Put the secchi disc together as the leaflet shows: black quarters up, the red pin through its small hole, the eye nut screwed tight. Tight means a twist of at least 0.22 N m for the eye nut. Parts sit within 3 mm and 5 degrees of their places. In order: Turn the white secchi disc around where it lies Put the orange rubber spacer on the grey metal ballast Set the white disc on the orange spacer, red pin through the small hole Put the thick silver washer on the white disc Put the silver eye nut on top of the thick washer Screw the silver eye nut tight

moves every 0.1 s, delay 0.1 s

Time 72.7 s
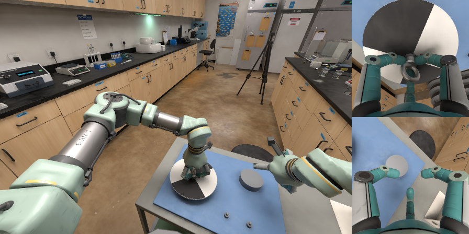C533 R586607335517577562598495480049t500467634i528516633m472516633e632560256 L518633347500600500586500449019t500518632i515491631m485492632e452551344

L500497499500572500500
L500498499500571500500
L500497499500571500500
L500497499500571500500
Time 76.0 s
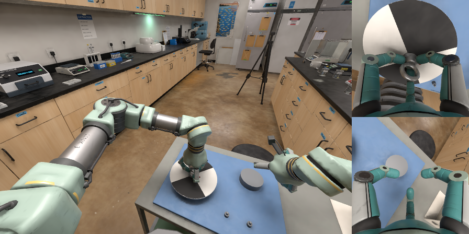C533 R586606335517577562598495480049t500467634i528516633m472516633e632559256 L518632347500600500569500572026t500522632i519490632m482490632e449559344

L499499499500429500500i500499500
L499499499500428500500e500521498
L499499499500428500500
L499499499500428500500
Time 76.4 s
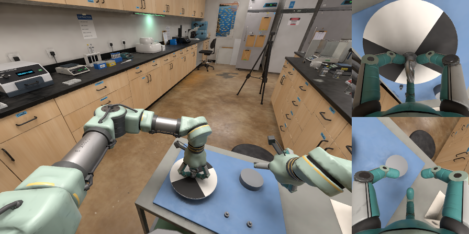C533 R586607335517577562598495480049t500467634i528516633m472516633e632559256 L518632347500600500494500600027t500522632i518489632m481489632e448566343

L499499499500429500500
L500499499500429500500
L500499500500429501500
L500499499500432501500i501500501
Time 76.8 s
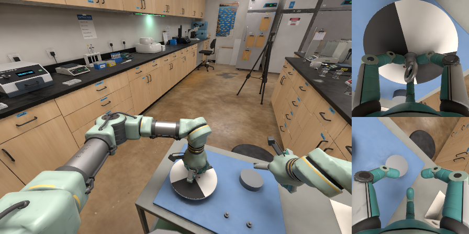C533 R586607335517577562598495480049t500467634i528516633m472516633e632559256 L518633347500600500422500563027t500522632i518489632m481489632e448572342

L499499499500451500500
hold
hold
hold
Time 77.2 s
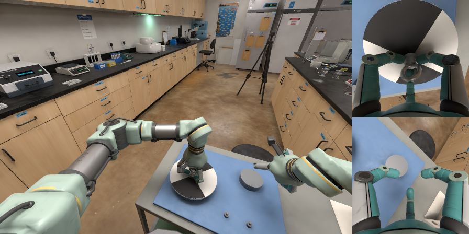C533 R586607335517577562598495480049t500467634i528516633m472516633e632559256 L518633347500600500401500515028t500522632i519489633m481489632e448576341

hold
hold
Lt500495501i495502500m504502501
hold
Li495502500m504502500
